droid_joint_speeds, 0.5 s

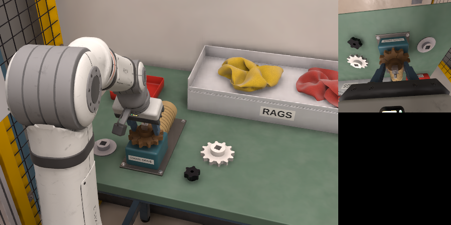R joints -18 3 122 -6 32 13, 511 132 959, 39 7 -92, -16 99 1, 52. Torso joints 379. Camera -199 -291 1612, 72 36 -59, 44 -90 -2

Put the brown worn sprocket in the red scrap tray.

[0.00, 0.00, 0.00, 0.00, 0.00, 0.00, 0.74, 0.000]
